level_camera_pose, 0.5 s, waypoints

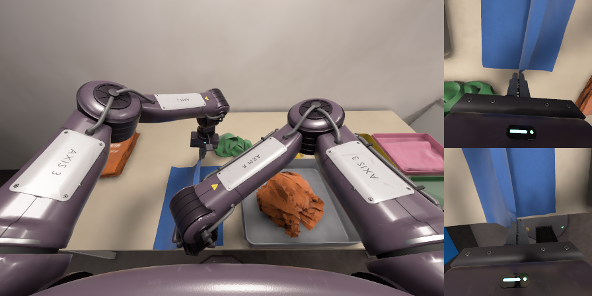R -99 568 104, -21 97 12, 97 22 -8, 2. L -98 567 429, -21 97 -7, -97 -22 -9, 2. Base. Head 0 50. Camera 684, -1 77 64, 100 1 0
R475642276479597512597522492002 L476642357479597493403478491002 B500500500 E500500

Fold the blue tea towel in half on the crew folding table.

R475642276479597512597522491000 L475642357479598493403479491000
